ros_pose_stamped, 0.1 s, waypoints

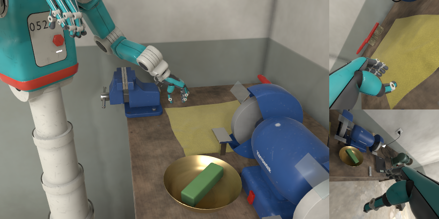R 293 -100 380, 0 0 -100, 100 0 0, 63, tips 10 -8 81, 14 69 82, 3 70 83, -8 70 80, -19 69 68. L 266 288 74, 4 1 -100, -70 -72 -3, 26, tips 10 -13 82, 14 -49 82, 2 -49 82, -8 -50 81, -18 -51 72. Camera 713 -398 492, -52 71 -48, 81 59 0
right_pose: {position: {x: 0.2934, y: -0.1001, z: 0.3803}, orientation: {x: -0.707, y: -0.707, z: 0.002, w: 0.001}}
right_gripper: {position: 0.0634}
right_thumb: {thumb_x: 0.0099, thumb_y: -0.0077, thumb_z: 0.0813}
right_index: {index_x: 0.0139, index_y: 0.0695, index_z: 0.0821}
right_middle: {middle_x: 0.0026, middle_y: 0.0699, middle_z: 0.0827}
right_ring: {ring_x: -0.0083, ring_y: 0.0701, ring_z: 0.0803}
right_little: {little_x: -0.0186, little_y: 0.0687, little_z: 0.0676}
left_pose: {position: {x: 0.2657, y: 0.2882, z: 0.0744}, orientation: {x: -0.926, y: 0.377, z: -0.014, w: 0.012}}
left_gripper: {position: 0.0259}
left_thumb: {thumb_x: 0.0102, thumb_y: -0.0132, thumb_z: 0.0819}
left_index: {index_x: 0.0139, index_y: -0.0488, index_z: 0.0823}
left_middle: {middle_x: 0.0025, middle_y: -0.0492, middle_z: 0.0824}
left_ring: {ring_x: -0.0083, ring_y: -0.0496, ring_z: 0.0806}
left_little: {little_x: -0.0179, little_y: -0.0509, little_z: 0.0723}

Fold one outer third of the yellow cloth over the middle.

right_pose: {position: {x: 0.2936, y: -0.1009, z: 0.3801}, orientation: {x: -0.707, y: -0.708, z: 0.001, w: 0.000}}
right_thumb: {thumb_x: 0.0098, thumb_y: -0.0076, thumb_z: 0.0813}
left_pose: {position: {x: 0.2315, y: 0.3238, z: 0.0665}, orientation: {x: -0.952, y: 0.307, z: -0.002, w: 0.004}}
left_gripper: {position: 0.0261}
left_thumb: {thumb_x: 0.0103, thumb_y: -0.0129, thumb_z: 0.0819}
left_index: {index_x: 0.0138, index_y: -0.0489, index_z: 0.0823}
left_middle: {middle_x: 0.0025, middle_y: -0.0494, middle_z: 0.0826}
left_ring: {ring_x: -0.0083, ring_y: -0.0494, ring_z: 0.0806}
left_little: {little_x: -0.0179, little_y: -0.0508, little_z: 0.0723}
